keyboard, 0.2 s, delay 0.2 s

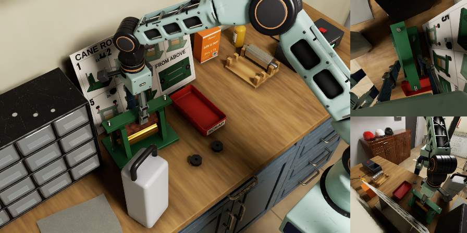R -99 900 757, 0 100 0, -54 0 84, 58. Base. Camera 1876, 1 77 63, 100 -1 0

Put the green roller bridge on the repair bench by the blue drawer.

> x40
